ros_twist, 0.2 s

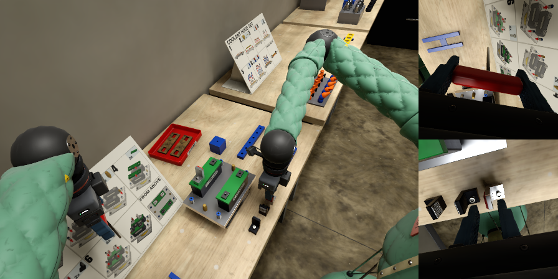R 502 -18 72, 1 0 -100, -1 -100 0, 28. L 755 349 279, 0 -1 -100, 91 -42 1, 83. Base. Camera 376 408 738, 45 -56 -70, -83 -54 -11

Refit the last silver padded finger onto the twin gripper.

right_twist: {linear: {x: 0.008, y: -0.005, z: -0.061}, angular: {x: 0.00, y: 0.00, z: 0.02}}
right_gripper: {position: 0.028}
left_twist: {linear: {x: 0.000, y: 0.000, z: 0.000}, angular: {x: 0.00, y: 0.00, z: 0.00}}
left_gripper: {position: 0.060}
cmd_vel: {linear: {x: 0.000, y: 0.000}, angular: {z: 0.00}}
